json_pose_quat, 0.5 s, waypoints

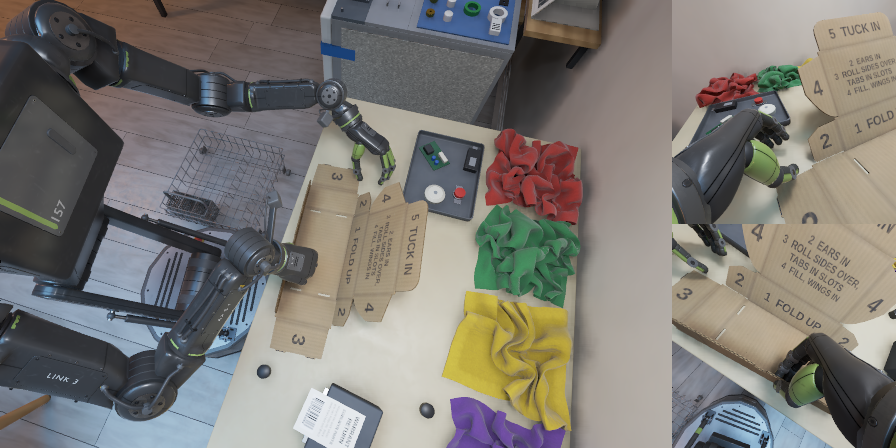R 432 0 848, -32 25 -92, 94 -3 -34, 0, tips 14 33 123, 21 44 122, 5 45 122, -12 45 121, -28 49 109. L 591 230 834, 7 -54 -84, -97 15 -18, 40, tips 15 -19 124, 21 -74 126, 4 -74 126, -13 -75 122, -28 -77 109. Base. Camera 565 -213 1615, -6 37 -93, 99 12 -1
{"right": {"position": [0.432, 0.000, 0.848], "rotation": [0.203, -0.717, -0.666, 0.033], "gripper": 0.000, "thumb": [0.014, 0.033, 0.123], "index": [0.021, 0.044, 0.122], "middle": [0.005, 0.045, 0.122], "ring": [-0.012, 0.045, 0.121], "little": [-0.028, 0.049, 0.109]}, "left": {"position": [0.591, 0.230, 0.834], "rotation": [0.149, 0.603, -0.745, 0.244], "gripper": 0.040, "thumb": [0.015, -0.019, 0.124], "index": [0.021, -0.074, 0.126], "middle": [0.004, -0.074, 0.126], "ring": [-0.013, -0.075, 0.122], "little": [-0.028, -0.077, 0.109]}, "base": [0.000, 0.000, 0.000]}

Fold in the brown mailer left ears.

{"right": {"position": [0.419, -0.002, 0.843], "rotation": [0.206, -0.737, -0.644, 0.029], "thumb": [0.017, 0.067, 0.106], "index": [0.019, 0.029, 0.113], "middle": [0.005, 0.042, 0.120], "ring": [-0.011, 0.044, 0.120]}, "left": {"position": [0.562, 0.192, 0.834], "rotation": [0.187, 0.584, -0.761, 0.211], "thumb": [0.015, -0.020, 0.125], "middle": [0.004, -0.075, 0.126], "ring": [-0.013, -0.076, 0.122], "little": [-0.027, -0.077, 0.109]}}
